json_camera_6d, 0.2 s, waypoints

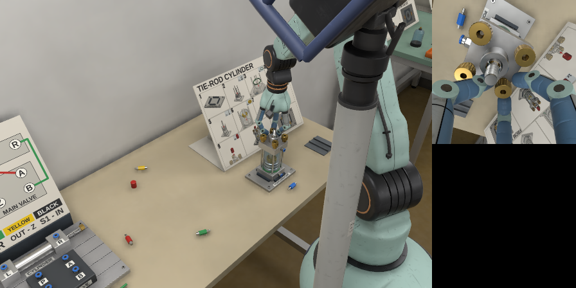R 179 -43 1304, 0 79 61, -67 -45 59, 23, tips 0 -20 147, 18 9 146, -16 10 146. Base. Camera 916, 0 -79 -61
{"arm": {"position": [0.179, -0.043, 1.304], "rotation": [-0.741, 0.411, -0.531, -0.672, -0.448, 0.590], "gripper": 0.023, "thumb": [0.000, -0.020, 0.147], "index": [0.018, 0.009, 0.146], "middle": [-0.016, 0.010, 0.146]}, "base": [0.000, 0.000, 0.000]}

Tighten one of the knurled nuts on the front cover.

{"arm": {"position": [0.179, -0.043, 1.304], "rotation": [-0.741, 0.411, -0.531, -0.671, -0.448, 0.591], "gripper": 0.025, "thumb": [0.000, -0.020, 0.147], "index": [0.018, 0.010, 0.146], "middle": [-0.017, 0.010, 0.146]}, "base": [0.000, 0.000, 0.000]}
